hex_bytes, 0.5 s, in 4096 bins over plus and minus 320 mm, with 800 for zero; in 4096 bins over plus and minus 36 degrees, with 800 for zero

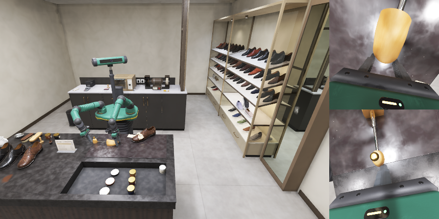R -801 1060 1448, 34 94 -1, -3 0 -100, 0. L -505 1073 1433, 11 99 -1, 4 0 100, 56. Base. Camera 2045, 0 43 91, 100 0 0

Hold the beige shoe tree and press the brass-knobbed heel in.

7BE7FF7E8800800800FF87FF7FE7FE7FB8077FB80E800800800
